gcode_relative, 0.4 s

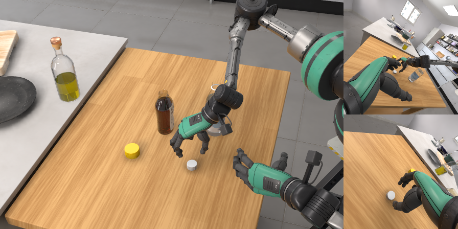R 460 -293 68, 0 -2 -100, 91 -41 1, 52, tips 15 13 124, 24 80 125, 7 80 125, -10 40 66, -21 39 59. L 384 -63 227, -51 -79 -34, -84 54 0, 92, tips 15 7 124, 21 -101 125, 4 -100 125, -12 -101 122, -28 -101 104. Camera 879 514 1028, -31 -68 -66, -89 45 -5

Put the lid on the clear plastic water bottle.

T1 G91 G1 X0.4 Y4.7 Z-35.0 A0.0 B0.0 C0.0 S51.9
T2 G91 G1 X0.0 Y0.0 Z0.0 A0.0 B0.0 C0.0 S92.4
